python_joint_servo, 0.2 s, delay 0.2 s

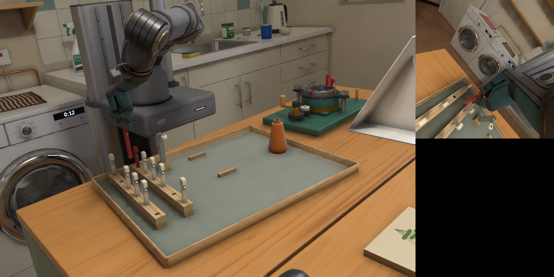R joints -3 70 -78 61 33 107 114, 407 -280 1022, 0 0 -100, -99 -10 0, 2, tips 13 29 104, 13 49 105, 6 38 54. Torso joints 589. Base. Camera 1102 -630 1264, -72 59 -36, 66 75 -9
arm.servo_j([-0.059, 1.214, -1.364, 1.065, 0.582, 1.865, 1.984])
arm.gripper.move(0.002)
arm.move_thumb(0.013, 0.029, 0.104)
arm.move_index(0.013, 0.049, 0.105)
arm.move_middle(0.006, 0.038, 0.054)
torso.move(0.589)
base.move(0.000, 0.000, 0.000)

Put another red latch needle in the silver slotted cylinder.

arm.servo_j([-0.481, 1.084, -1.437, 1.326, 0.429, 1.629, 1.637])
arm.gripper.move(0.000)
arm.move_thumb(0.014, 0.035, 0.103)
arm.move_index(0.014, 0.044, 0.103)
